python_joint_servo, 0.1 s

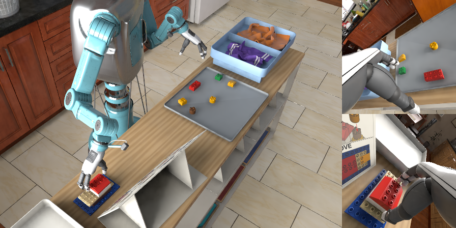R joints -14 30 56 103 1 -98 67, 160 -697 854, 1 -1 -100, -42 -91 0, 77, tips 15 1 124, 22 93 125, 5 93 125. L joints 22 -6 -35 131 -19 -115 24, 405 65 950, 0 0 -100, -100 0 0, 96, tips 15 12 123, 21 -106 124, 4 -106 125. Torso joints 309. Base. Camera 554 -1336 1915, -12 70 -71, 98 20 3
right.servo_j([-0.239, 0.525, 0.971, 1.791, 0.010, -1.711, 1.167])
right.gripper.move(0.077)
right.move_thumb(0.015, 0.001, 0.124)
right.move_index(0.022, 0.093, 0.125)
right.move_middle(0.005, 0.093, 0.125)
left.servo_j([0.393, -0.102, -0.611, 2.292, -0.325, -2.009, 0.411])
left.gripper.move(0.096)
left.move_thumb(0.015, 0.012, 0.123)
left.move_index(0.021, -0.106, 0.124)
left.move_middle(0.004, -0.106, 0.125)
torso.move(0.309)
base.move(0.000, 0.000, 0.000)

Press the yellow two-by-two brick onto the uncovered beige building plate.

right.servo_j([-0.248, 0.532, 0.971, 1.891, 0.039, -1.773, 1.123])
right.move_index(0.021, 0.094, 0.125)
left.servo_j([0.391, -0.101, -0.610, 2.292, -0.324, -2.008, 0.411])
base.move(0.000, 0.000, 0.001)
